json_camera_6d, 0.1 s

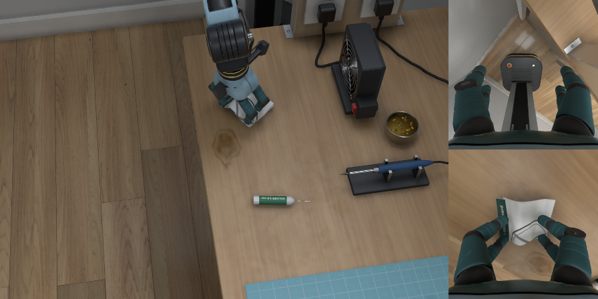R 35 -94 1383, 13 44 89, 73 57 -39, 45, tips 19 -31 131, 19 30 131, -19 34 131, -19 -34 131. L 434 -457 1519, 1 55 84, -60 67 -44, 112, tips 19 66 131, 19 -66 131, -19 -66 131, -19 66 131. Camera 1121, -1 -55 -83
{"right": {"position": [0.035, -0.094, 1.383], "rotation": [0.675, -0.696, 0.246, 0.726, 0.567, -0.388], "gripper": 0.045, "thumb": [0.019, -0.031, 0.131], "index": [0.019, 0.030, 0.131], "middle": [-0.019, 0.034, 0.131], "ring": [-0.019, -0.034, 0.131]}, "left": {"position": [0.434, -0.457, 1.519], "rotation": [0.803, 0.494, -0.333, -0.596, 0.674, -0.437], "gripper": 0.112, "thumb": [0.019, 0.066, 0.131], "index": [0.019, -0.066, 0.131], "middle": [-0.019, -0.066, 0.131], "ring": [-0.019, 0.066, 0.131]}}

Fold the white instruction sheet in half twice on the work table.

{"right": {"position": [0.035, -0.093, 1.385], "rotation": [0.674, -0.699, 0.238, 0.726, 0.569, -0.386], "gripper": 0.045, "thumb": [0.019, -0.031, 0.131], "index": [0.019, 0.031, 0.131], "middle": [-0.019, 0.027, 0.131], "ring": [-0.019, -0.027, 0.131]}, "left": {"position": [0.434, -0.456, 1.519], "rotation": [0.803, 0.493, -0.334, -0.596, 0.674, -0.437], "gripper": 0.112, "thumb": [0.019, 0.066, 0.131], "index": [0.019, -0.066, 0.131], "middle": [-0.019, -0.066, 0.131], "ring": [-0.019, 0.066, 0.131]}}
